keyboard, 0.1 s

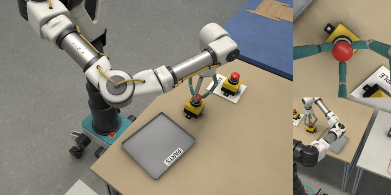R 226 730 650, 0 100 0, 45 0 89, 37, tips 0 -25 199, 23 12 199, -21 13 199. Camera 1677, 1 75 66, 100 -2 0

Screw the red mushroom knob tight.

> r17 z9 thumb 0 -5 0 index 4 2 0 middle -5 2 0
